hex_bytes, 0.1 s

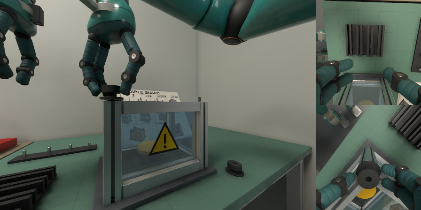R -83 -33 191, 0 100 1, -93 0 36, 38, tips 0 -28 146, 12 27 147, -12 27 146. L -266 -58 190, 0 100 0, -42 0 91, 43, tips 0 31 145, 12 -30 146, -12 -30 146. Base. Head -17 0. Camera 179, 0 0 100, 100 0 0

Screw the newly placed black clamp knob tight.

800800800800800800BC38008348008007CC8018007D8801800800800800800800A77800800800800800800800800800800800800800800
